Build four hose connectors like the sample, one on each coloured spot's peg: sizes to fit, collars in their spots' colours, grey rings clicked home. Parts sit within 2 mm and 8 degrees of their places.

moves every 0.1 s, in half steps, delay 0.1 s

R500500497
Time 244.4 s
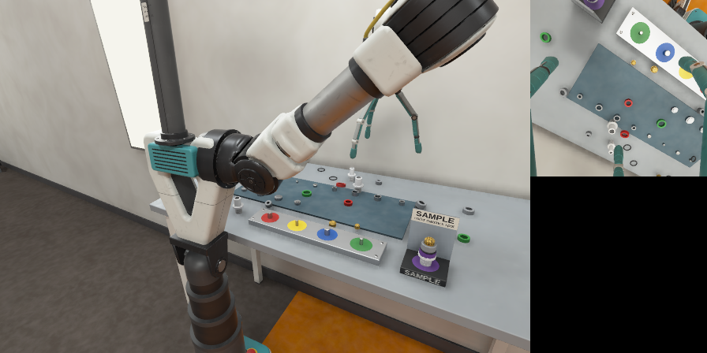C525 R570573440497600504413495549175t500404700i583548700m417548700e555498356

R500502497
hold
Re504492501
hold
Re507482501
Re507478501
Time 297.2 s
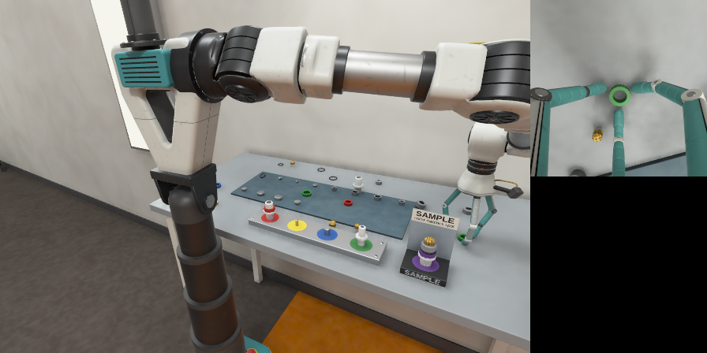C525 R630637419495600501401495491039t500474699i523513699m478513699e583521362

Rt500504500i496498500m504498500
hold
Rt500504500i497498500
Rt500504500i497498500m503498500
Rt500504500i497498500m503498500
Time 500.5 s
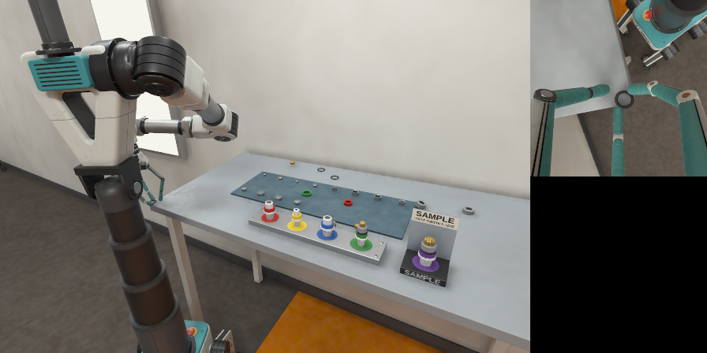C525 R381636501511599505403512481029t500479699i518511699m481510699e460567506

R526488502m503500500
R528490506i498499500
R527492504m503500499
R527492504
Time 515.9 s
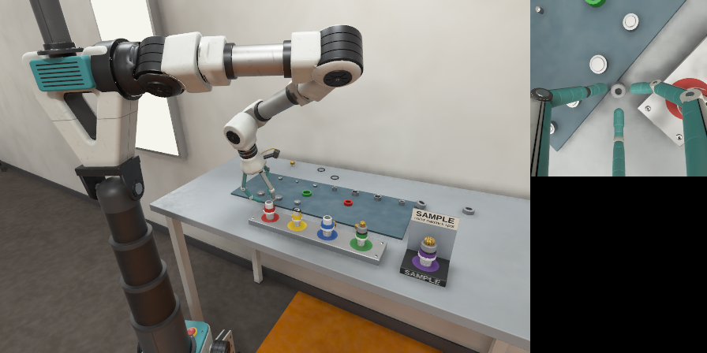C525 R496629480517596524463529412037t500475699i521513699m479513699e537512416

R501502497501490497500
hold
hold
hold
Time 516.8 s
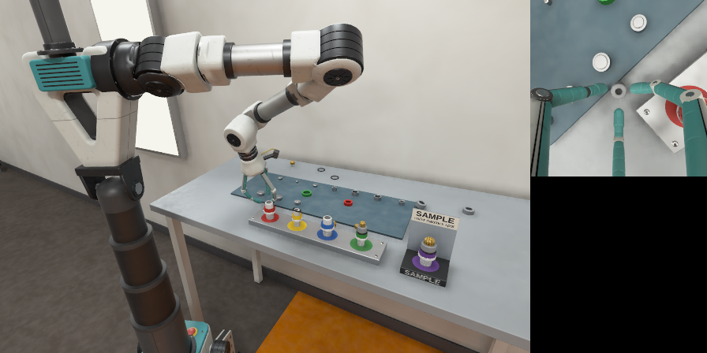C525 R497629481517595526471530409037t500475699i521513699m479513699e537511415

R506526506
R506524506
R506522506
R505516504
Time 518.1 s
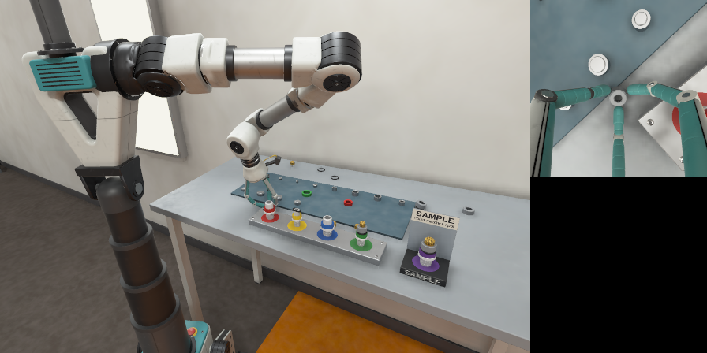C525 R498635483517595526471530409027t500480699i517510699m482510699e538515419

Rt500498501i502501501m497501501
Rt500507498i491495497m510493497
Rt500519493i477487491m523486491
Rt500521492i474485489m526485489
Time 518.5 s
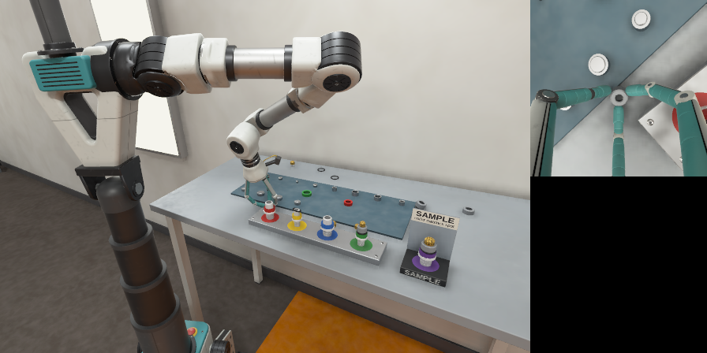C525 R498635483517595526471530409021t500482699i514508698m485508698e538515419

Rt500519493m524487490
Rt500518494
Ri474484488m525487489
hold
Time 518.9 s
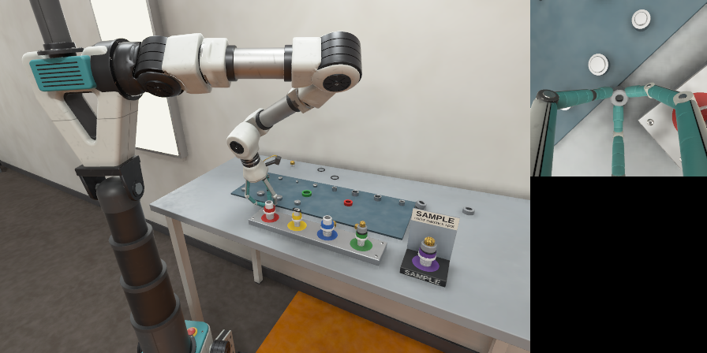C525 R498635483517595526471530409018t500485698i513508698m486507698e538515419

hold
R502494499t500519493i473483487m527486488
R502486499500502500500t500520493i472483487
R503472501497506504500m528486488
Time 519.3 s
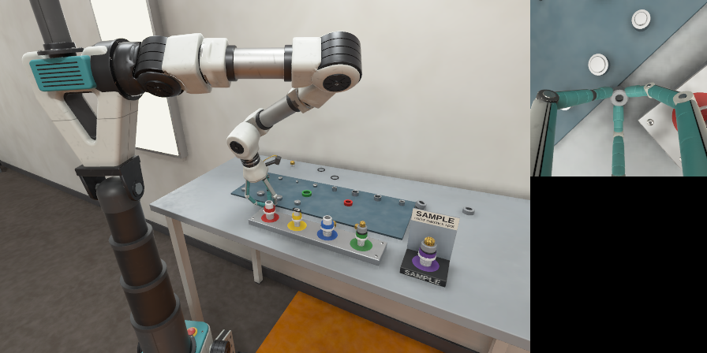C525 R498635483517595526471530409018t500485698i513508698m487507698e538515419

R505460502495510507500t500521493i470483486m528485487
R512446498490516512500t500521492i470482485m529485486
R523436492487520514500e493464447
R538432482485524515500i469482485m530484486
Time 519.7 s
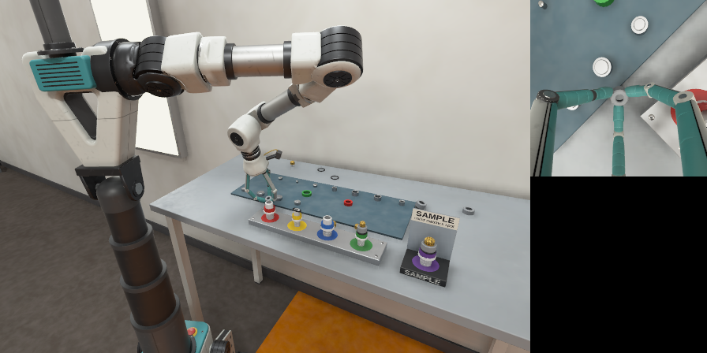C525 R498630483515596523466527410018t500485698i513508698m487508698e537511416

R550432474484526517500t500522492i468481484
R558436465484526517500i467481483m531484485
R561442457483528520500
R560452446483528520500i467481484e470454421
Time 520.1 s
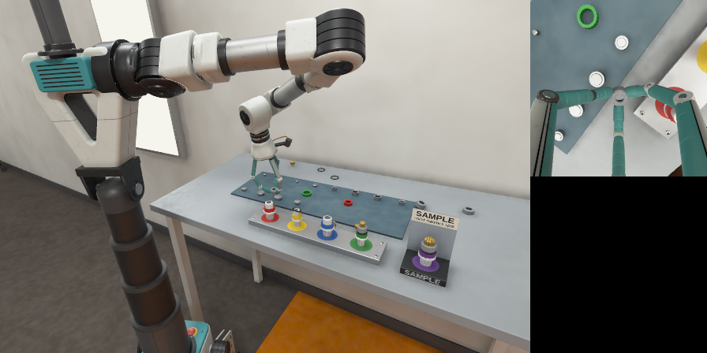C525 R504619478509599513452516414017t500485698i513508698m487508698e535504404

R554462435483528518500
R546476424484526517500
R539486416486524516500
R535494412487522514500
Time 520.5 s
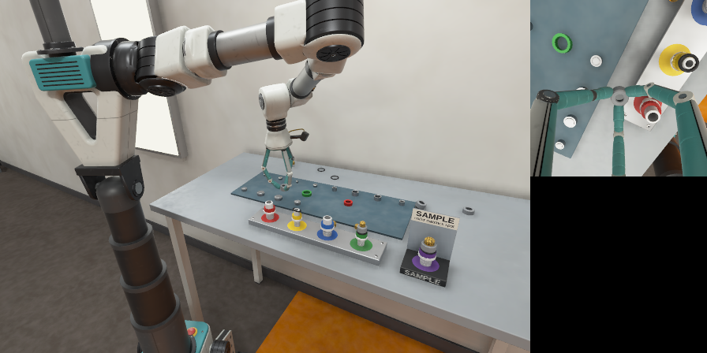C525 R512613467500600503438502421017t500485698i513508698m487508698e530496392

R532498411489518513500
R529504417493512508500e463468447
R525510423e465472451
R520516435e471480463
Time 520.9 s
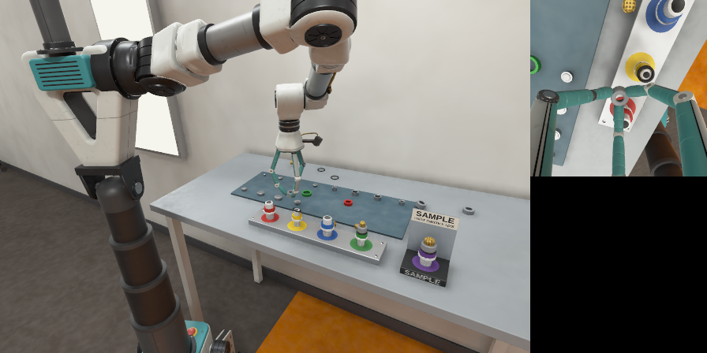C525 R516612452493600497430493429017t500485698i513508698m487508698e524490383

R516518449e478486475
R511518465t500521493i468481484m530485486
R508514476
hold
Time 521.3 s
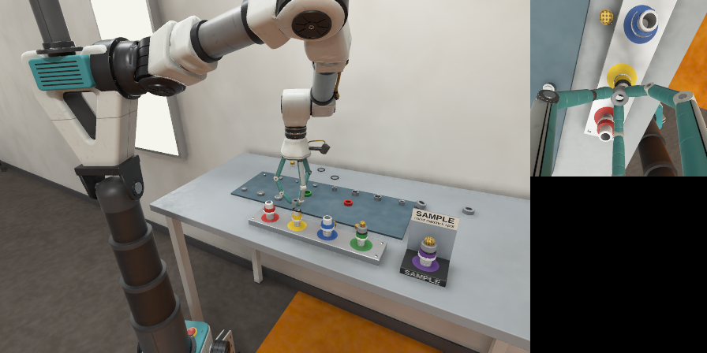C525 R518614444492600496430492429017t500485698i513508698m487508698e520487378

hold
Rt500520493i469482485m530486486
hold
hold
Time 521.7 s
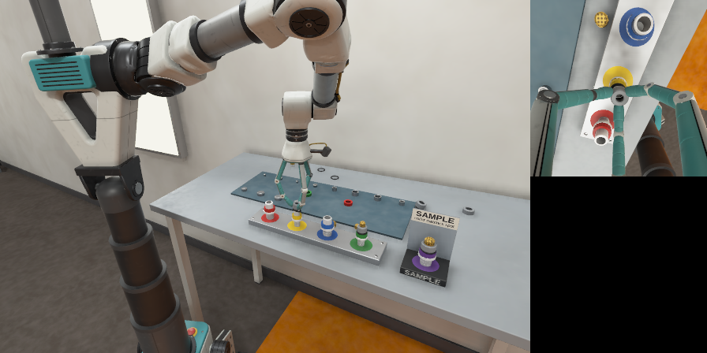C525 R519615442492600496430492429017t500485698i514508698m487508698e519487377

Ri470483485m529486487
R500502500
hold
hold
hold
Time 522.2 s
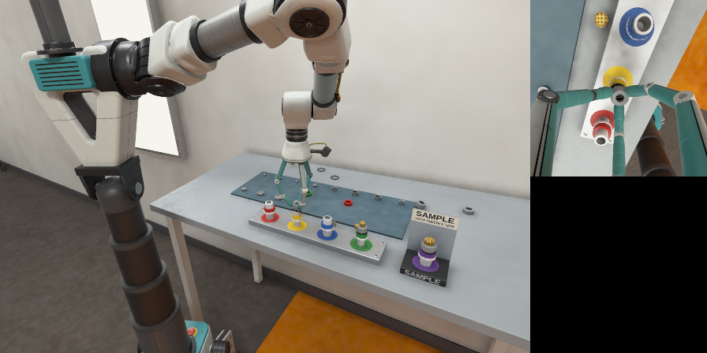C525 R519615442492600496430492429018t500485698i514508698m487508698e519487377

R500502500499500498500
R499504503
R499504503498500496500t501519493i469483485
R499506503
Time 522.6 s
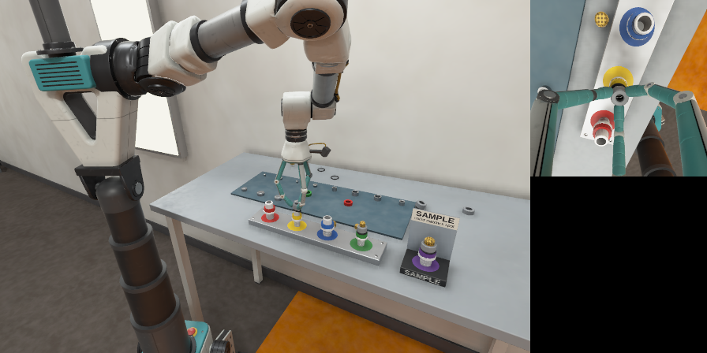C525 R519616442493600496429492430018t500485698i514508698m487508698e520487378

hold
R498506501i468483484
R500506500
R500506500
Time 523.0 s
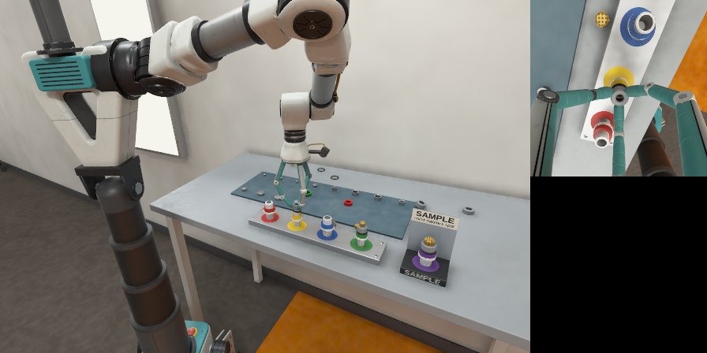C525 R519616443494600495429493430018t500485698i513508698m487508698e521487379

hold
hold
hold
hold
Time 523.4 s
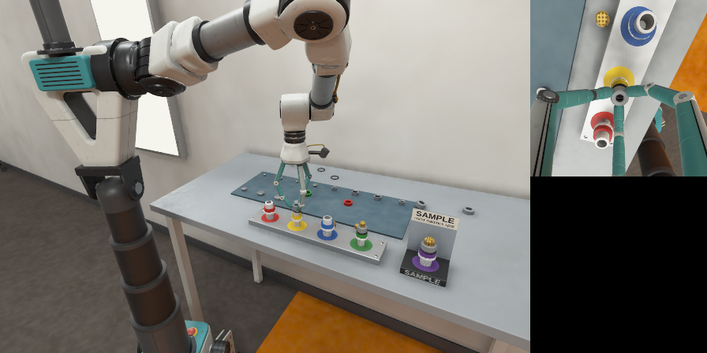C525 R519617443494600495429493430018t500485698i513508698m487508698e521488379

R501500497
R503502496
hold
R501506497
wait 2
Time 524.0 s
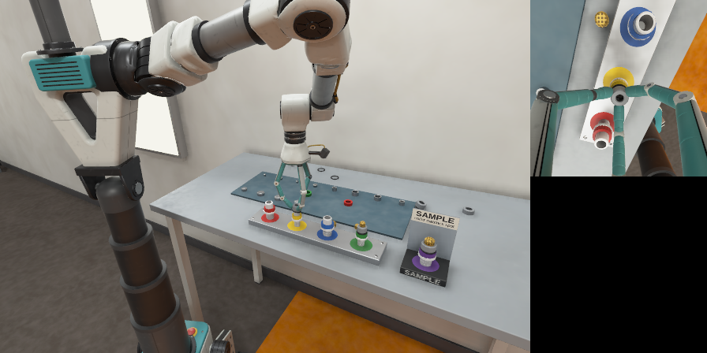C525 R519617442494600495429493430018t500485698i513508698m487508698e521488379

Rt501519494i468482484m530486486
R502502499
hold
Rt501519493i469483484
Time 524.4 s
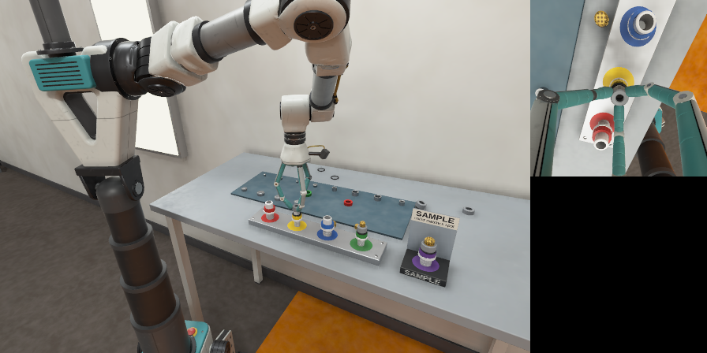C525 R519618442494600495429493430018t500485698i514508698m487508698e521488380

Rt501519494i469484485m529486487
Rt501518494i470484485m528487487
R499504498
R499508498t501517494i470484486m528487488
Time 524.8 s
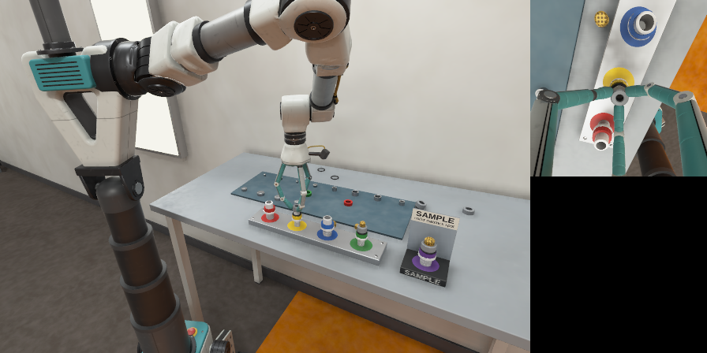C525 R519618442494600495429493430018t500485698i513508698m487508698e521488380

R500510500t501517494
R500512500t501517494m527487488
R500510500t501517494i471485486
R500510500
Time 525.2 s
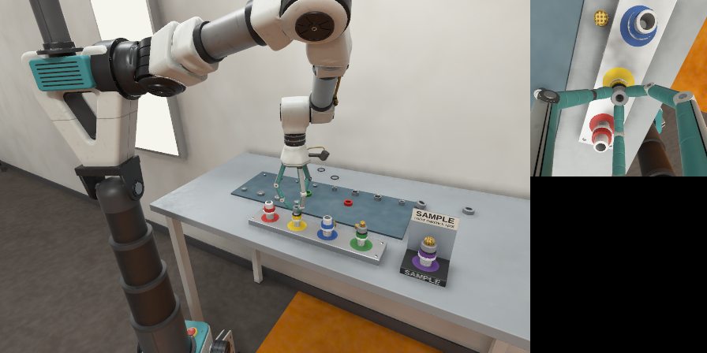C525 R519619442494600495429493429018t500485698i513508698m487508698e522488380

R502510499
R502510499t501517495i470484486
R502510499
R502512499
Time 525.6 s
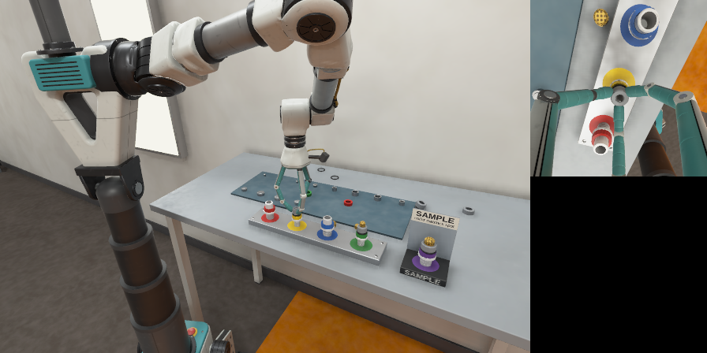C525 R519620442494600495429493430018t500485698i513508698m487508698e522489381

R502512499
R502514499t501516495i472484487m526488489
hold
Rt501515495i472485487
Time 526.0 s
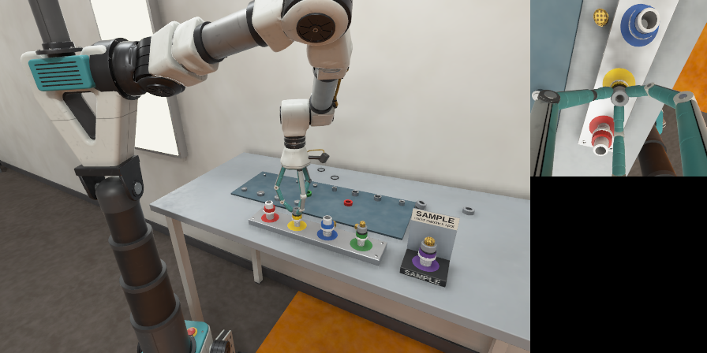C525 R519621443494600495429493430018t500485698i514508698m487508698e523489381

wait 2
R502510499t501516495i471484486
R502506499
R502502499
R502500499
R502498499
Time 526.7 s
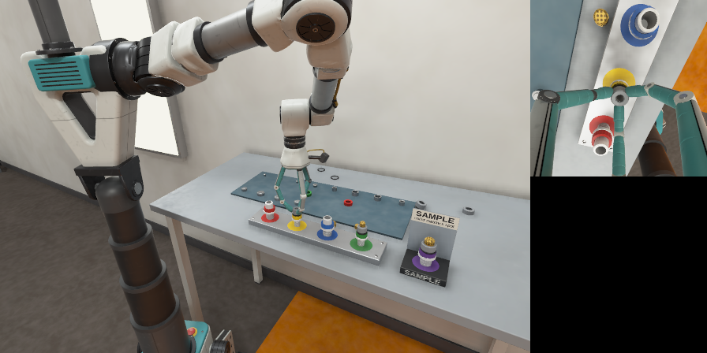C525 R519620443494600495429493430018t500485698i514508698m487508698e523489381

R502498499
R502498499
hold
Rt501516494
Rt501516495i471485487
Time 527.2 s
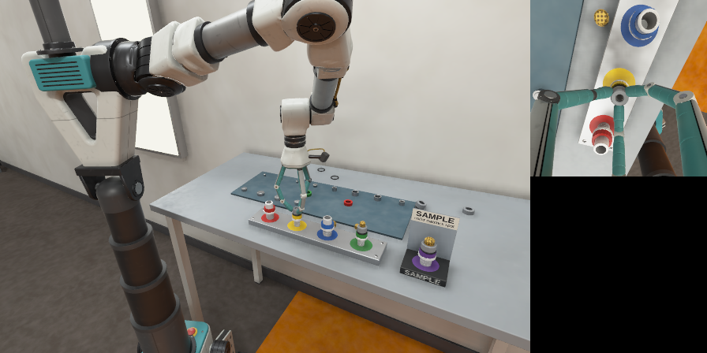C525 R519620443494600495429493430018t500485698i514508698m487508698e522489381

Rt501516495m525489490
Rt501516495i471485486m525489489
R499500498t501516495
Rt501515495i472485487m525489490
R499498498t501515495m524489490
Rt501515495
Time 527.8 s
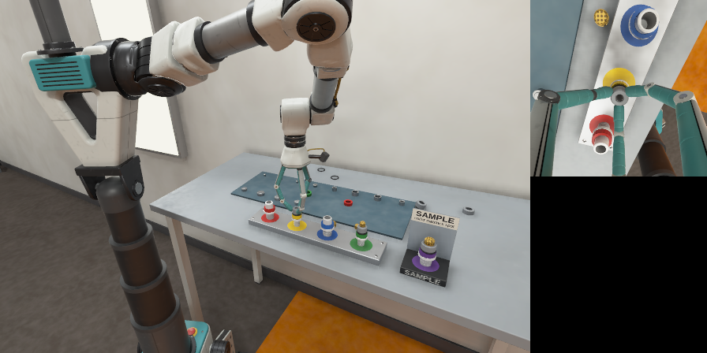C525 R519620443494600495429493430018t500485698i513508698m487508698e522488381

R501496497t501515495
Rt501515495i471485486
Rt501515495
Rt501515495
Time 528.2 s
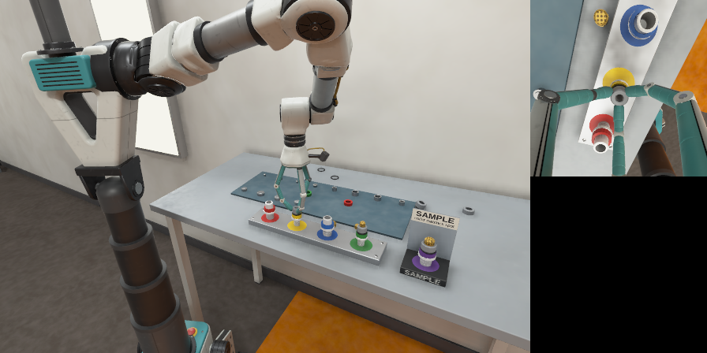C525 R518619442494600495429493430018t500485698i513508698m487508698e522488381

Rt501515495
Rt501516495
Rt501516495i471484486
Rt501515495
Rt501515495i472485487
R500502500t501515495
R500504500t501515495i471485486
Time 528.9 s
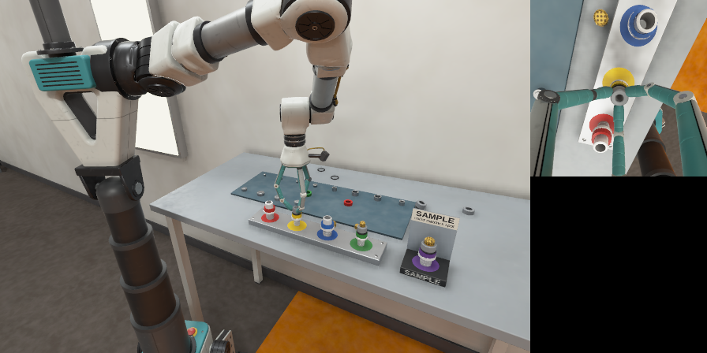C525 R518619442494600495429493430018t500485698i513508698m487508698e522488381

R500506500t501515495i471484486
R499506498t501515495
R499506498t501516495
Rt501516495i471485486
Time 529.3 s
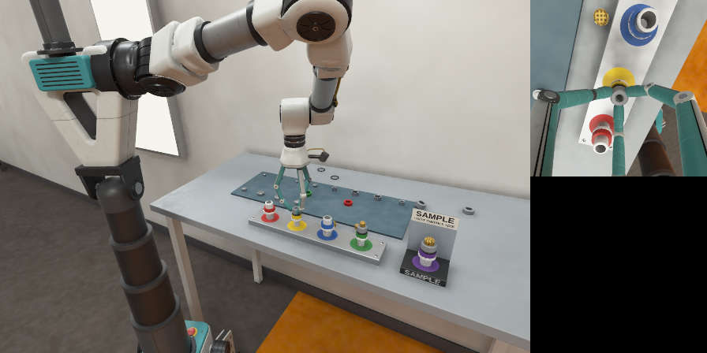C525 R518620442494600495429493430018t500485698i513508698m487508698e522488381

R502504499t501516495
Rt501515495i472485487
Rt501515495m524490490
Rt501515495
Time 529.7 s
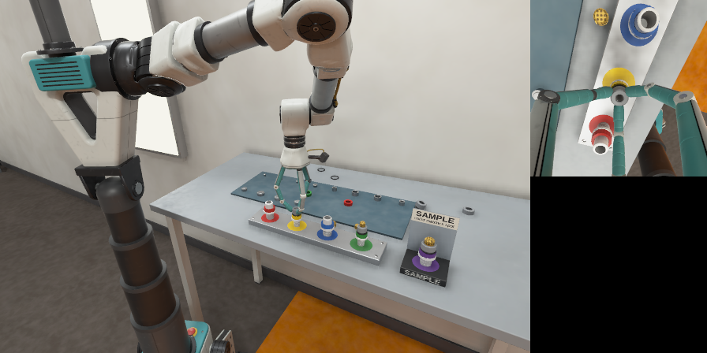C525 R518620442494600495429493430018t500485698i513508698m487508698e522488381

Rt501515495i471484486
Rt501515495
Rt501515495
Rt501508498i485492495m513495496
Rt500501500i500500501m500500501
Rt500499500i501500500m499500500
Rt500498500i501500500m499501500
Rt500498500i501500499m499501499
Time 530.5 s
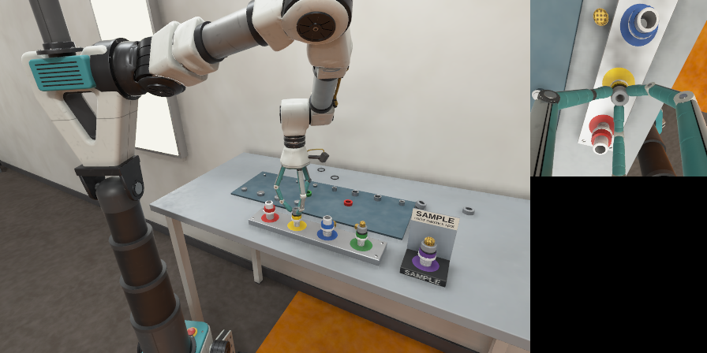C525 R518620442494600495429493430021t500484699i515509699m486509699e522488381

Rt500497500i501501500m498501500
Rt500495500i504503500m496502500
Rt500495501m495502501
Ri504502501m496502501
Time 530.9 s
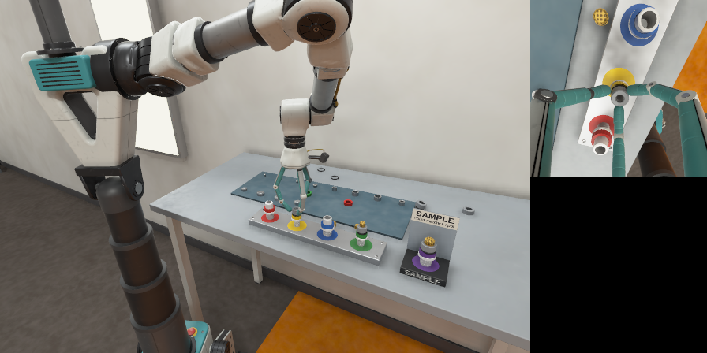C525 R518620442494600495429493430025t500481699i516510699m484510698e522489381

hold
Rt500499500
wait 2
R499492498
R501480497e490496485
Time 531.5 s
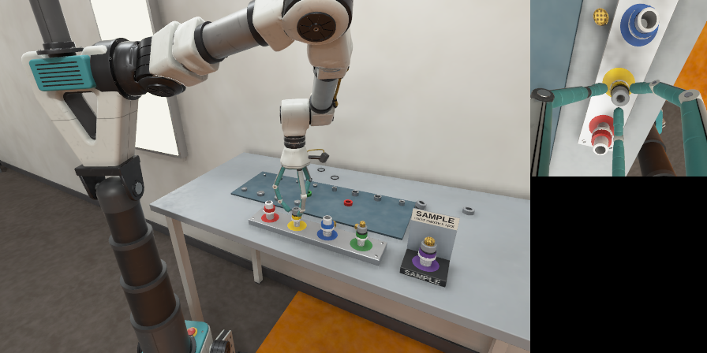C525 R518620442494600495429493430035t500476700i521512700m480512699e522489381

R505462497e480488475
R514448497e474482468
R542452494e475482470
R572462491e481488476
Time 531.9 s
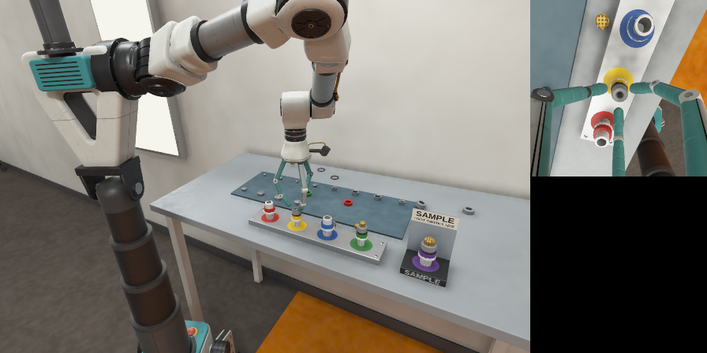C525 R520614442494600495429493429035t500476700i521512700m480512699e520487378

R601480490e488496486
R616492488502500499500t500503500i498499500m502499500e496506493
R624498487t500505499i494496498m505497499e501512497
R626500486t500502500i498499500m501499500e507516501
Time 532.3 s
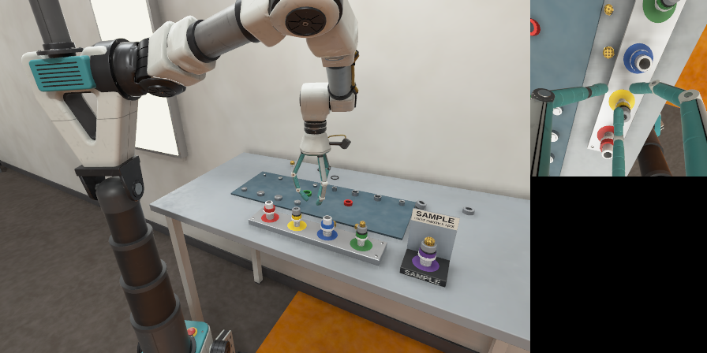C525 R535611441494600496429493430033t500478700i520512700m481511699e518486375

R626506486502500499500e513522507
R621514486m499501501e516526514
R603538489
R578562488502500499500
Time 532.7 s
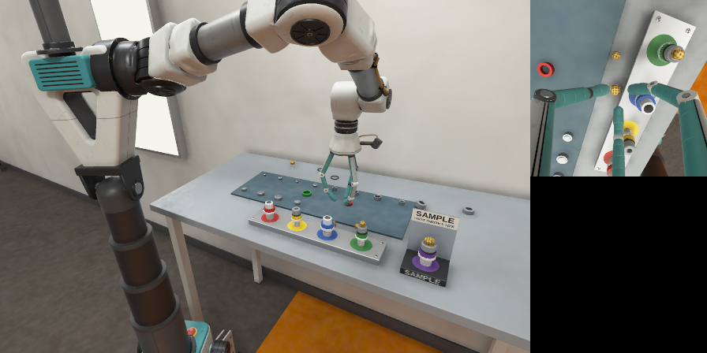C525 R555612439494600496429493429030t500479700i518511700m481511700e519489376

R550572492
R529568491503500496500
R515552494
R506536494
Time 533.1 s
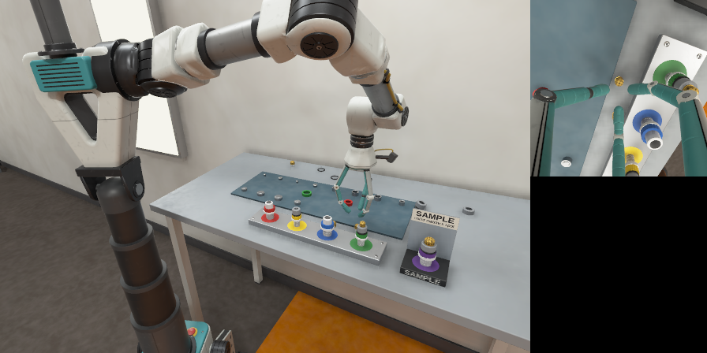C525 R563622437494600497429494429030t500479700i518511700m482511700e524494381

R504520495
R501510497
hold
hold
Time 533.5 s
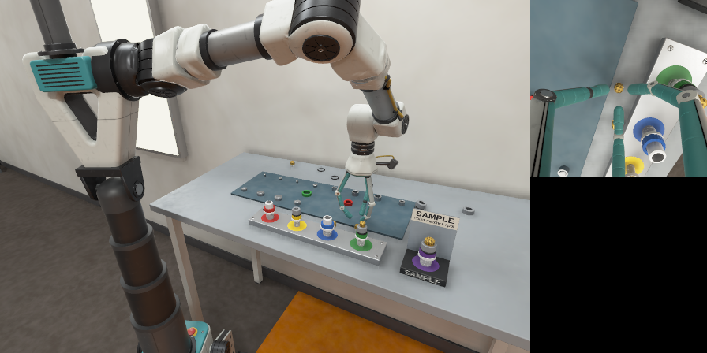C525 R564626437495600498429495429030t500479700i518511700m482511700e525496382

hold
hold
hold
R497498499
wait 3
R500504500
R500508500
R502516499
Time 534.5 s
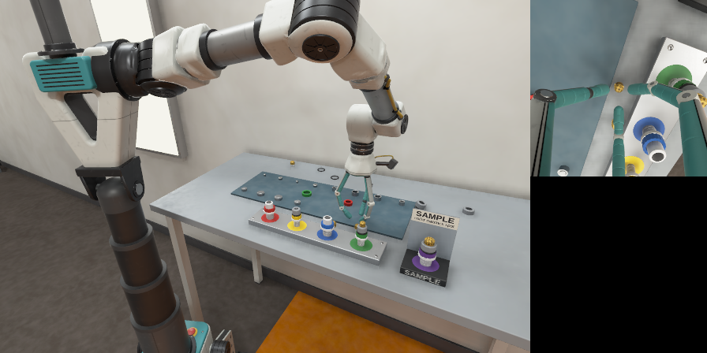C525 R563626437495600498429495429030t500479700i518511700m482511700e525496382

R501522497
R501528497
R501532497e509520509
R502532499e509520509
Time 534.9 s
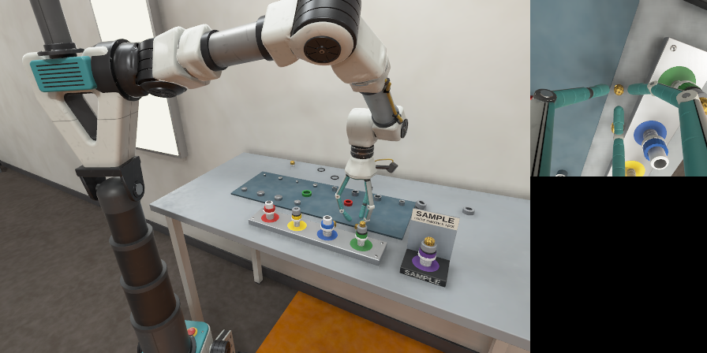C525 R564629437495600498429495429030t500479700i518511700m482511700e526497384

R499528498e507514510
R499522498
R499514498
hold
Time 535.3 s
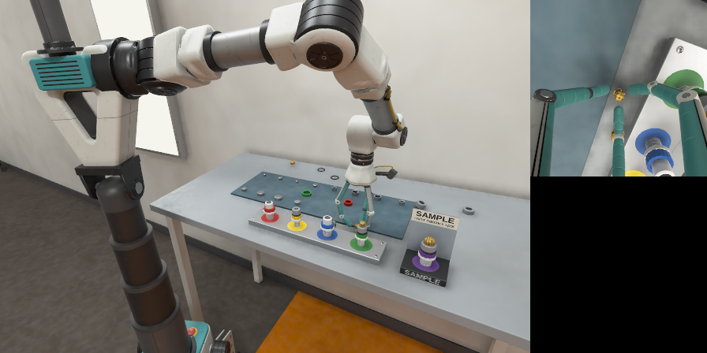C525 R564634437495600498429495429030t500479700i518511700m482511700e527499385

hold
hold
Rt500503500i497498500m503498500
Rt500505500i495497500m505497500
Rt500505500m505497500
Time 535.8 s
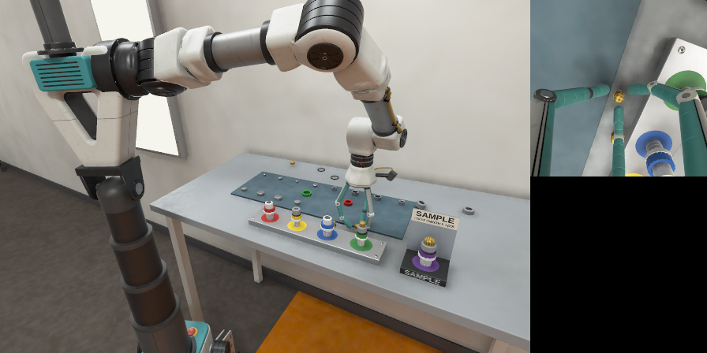C525 R564635437495600498429495429029t500479700i518510700m482510700e527500386

Rt500505500i495497500m505497500
Rt500503499i497498499m504498499
Rt500511497i486492495m514492495
Rt500502499i497498499m503498499
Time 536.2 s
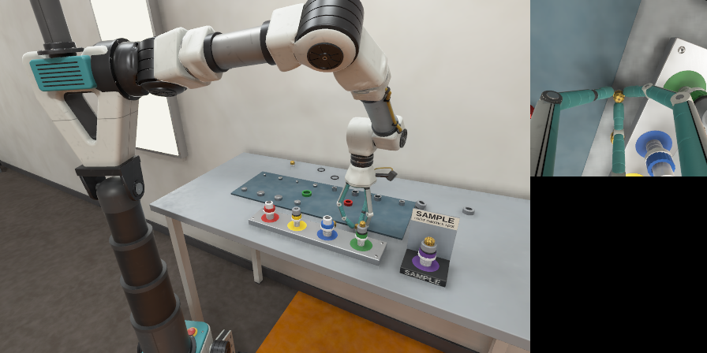C525 R564635437495600498429495429014t500486699i512507699m489507700e527500386

Rt500506498i492495497m509495497
Rt500511496i486492494m515491494
Rt500512496i485491494
Ri485492494
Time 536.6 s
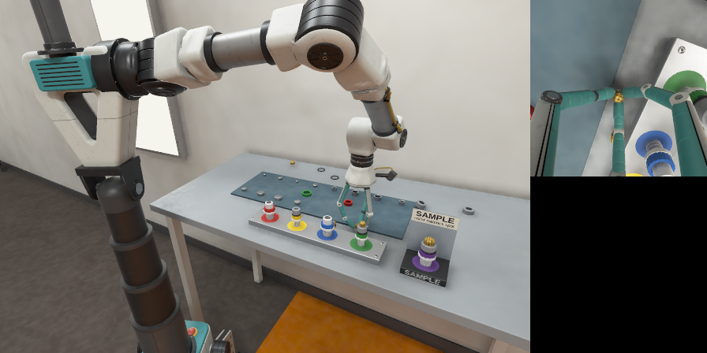C525 R564635437495600498429495429010t500488698i510506699m491506699e527500386

hold
Rt500510497i487492495
Rm514492494
Ri487493495m513492494
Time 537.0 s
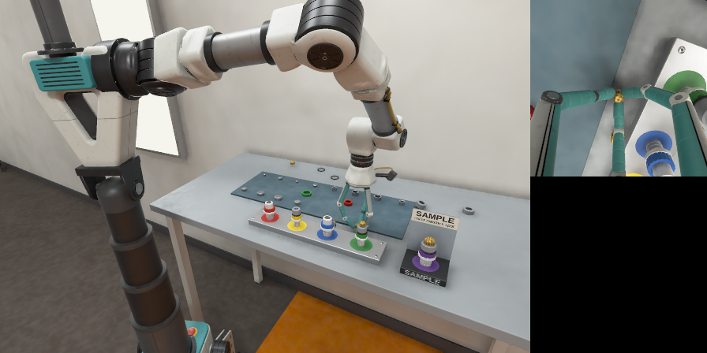C525 R564635437495600498429495429010t500488698i510506699m491506699e527500386

hold
R499492498t500509497i488493495m512492495
R500480500
R498462501
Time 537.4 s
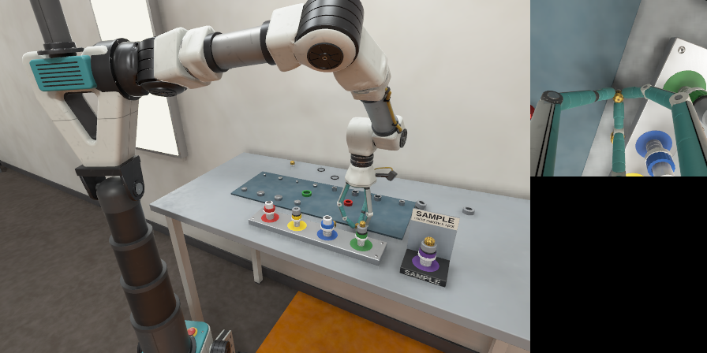C525 R564634437495600498429495429010t500488698i510506699m491506699e527500386

R498444501
R500424500
R500408500e472470460
R484400499
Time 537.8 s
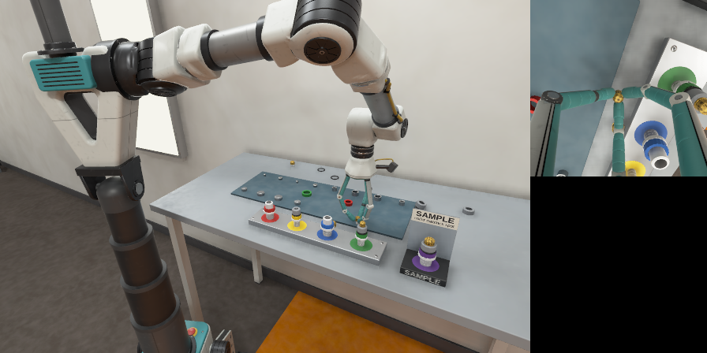C525 R564627437495600498429495429010t500488698i510506699m491506699e525496383

R461404503
R429428508
R402456511
R387478512e475472479
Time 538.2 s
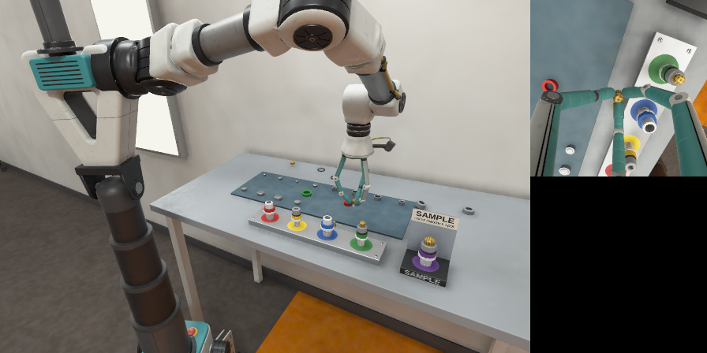C525 R559612438496600498429496429010t500488698i510505699m491506699e520490376

R379488510e479476482
R377492511e482482487
R378496513e490482494
R380500513e496488500
